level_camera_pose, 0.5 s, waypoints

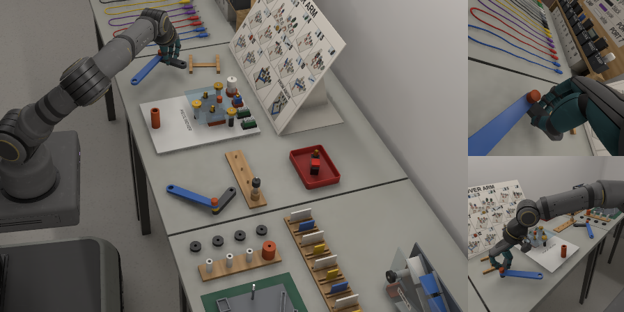R -141 1082 1470, 0 100 0, 36 0 93, 12, tips 14 25 104, 19 50 105, 4 49 105. Camera 1134, 3 71 71, 100 -4 0
R465771617500600500536500593012t500500500i500500500m500500500

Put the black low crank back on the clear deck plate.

R466762615500600500536500593000t502530486i498480491m501490495
